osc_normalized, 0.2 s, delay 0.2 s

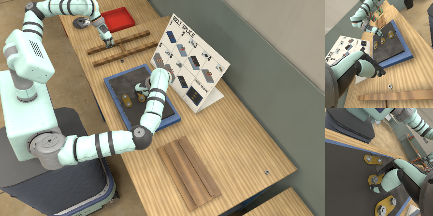R 518 -35 910, 0 1 -100, -67 74 0, 19, tips 13 18 104, 12 61 105, 6 36 62. L 471 272 1004, -1 1 -100, -42 91 1, 0, tips 11 -49 99, 17 -33 102, 4 -36 102. Base. Camera 290 -717 1887, 25 50 -83, 90 -44 0

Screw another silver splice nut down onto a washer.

[0.006, 0.000, 0.001, 0.000, 0.000, 0.000, 0.54, 0.000, 0.000, 0.000, 0.000, 0.000, 0.000, 0.000, 0.000, 0.000, 0.001, -0.003, 0.000, 0.000, 0.000, 0.000, 1.00, 0.000, 0.000, 0.000, 0.000, 0.000, 0.000, 0.000, 0.000, 0.000, 0.000, 0.000, 0.000]
